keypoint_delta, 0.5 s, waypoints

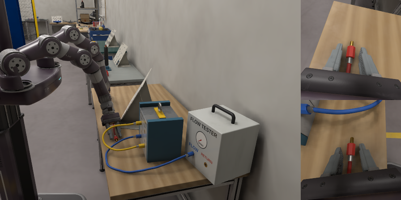R -172 656 1123, 32 72 -61, -88 -1 -48, 39. L -360 655 1788, -23 58 78, 96 0 28, 39. Base. Camera 674, 1 37 93, 100 -2 0

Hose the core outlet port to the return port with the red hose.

R500503498467501483535502520 L500504500463498490538499511 B500500500
